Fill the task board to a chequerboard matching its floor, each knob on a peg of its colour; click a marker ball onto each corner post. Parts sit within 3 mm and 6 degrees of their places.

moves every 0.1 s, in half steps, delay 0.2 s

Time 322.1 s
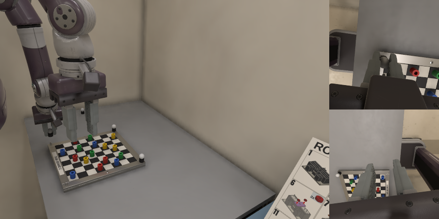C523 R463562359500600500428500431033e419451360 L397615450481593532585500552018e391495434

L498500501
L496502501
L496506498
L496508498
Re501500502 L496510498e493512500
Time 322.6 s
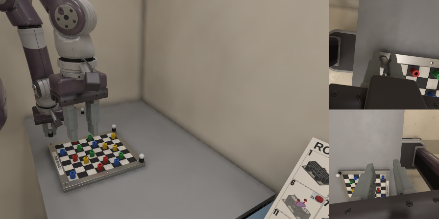C523 R463562359500600500428500431033e419451360 L397616450481593532585500552018e391495434

L496514498e492516498
Re496502501 L497514499e497516499
L498514501
L498512501
L498508501
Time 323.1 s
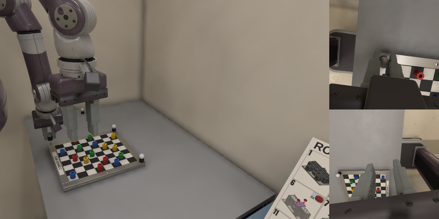C523 R463562359500600500428500431033e418451360 L397619450481593532585500552018e391499433

L498504501
L498504501
hold
hold
hold
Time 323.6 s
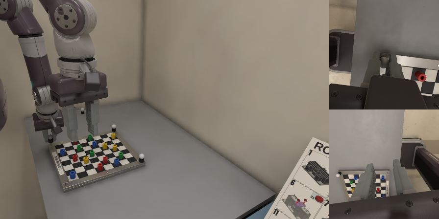C523 R463562359500600500428500431033e418451360 L397621450481593532585500552018e391501433

L497500499
L496502501
L496504501
L497504499
L500506500
L498506501
hold
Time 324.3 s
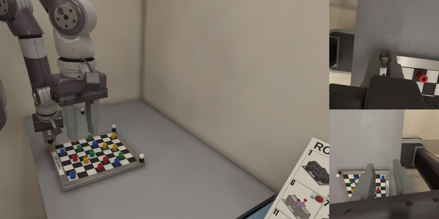C523 R463562359500600500428500431033e418451360 L397622450481593532585500552018e392502433

L497502499
hold
hold
L498498501
hold
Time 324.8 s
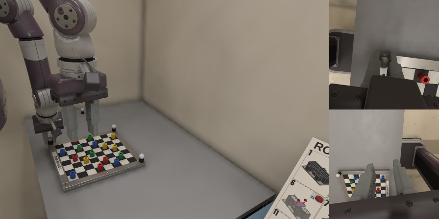C523 R463562359500600500428500431033e418451360 L397623450481593532585500552018e392503433

hold
L498500501
L497502502
L497502502
L498504501
L497506502
L497506502
L498506501
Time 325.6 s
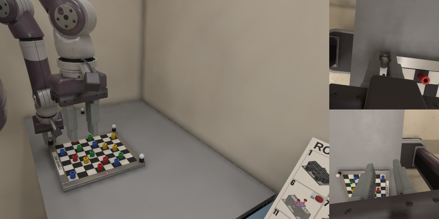C523 R463562359500600500428500431033e418451360 L397624450481593532585500552018e392504433

L498508501
L497510502
L497512502
hold
L497514502
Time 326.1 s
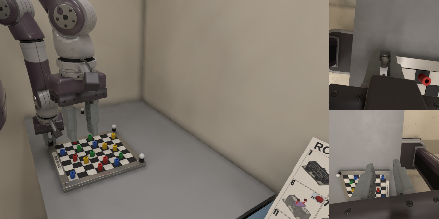C523 R463562359500600500428500431033e419451360 L397625450481593532585500552018e392504433

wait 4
L496512501
L496510501
L497508502
L497506502
L497502502
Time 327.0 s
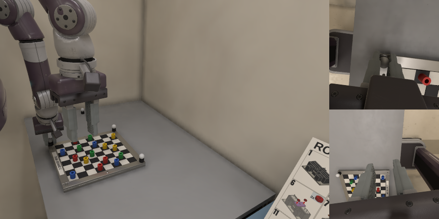C523 R463562359500600500428500431033e418451360 L397625450481593532585500552018e392504433

L497500502
L497498502
L498496501
hold
hold
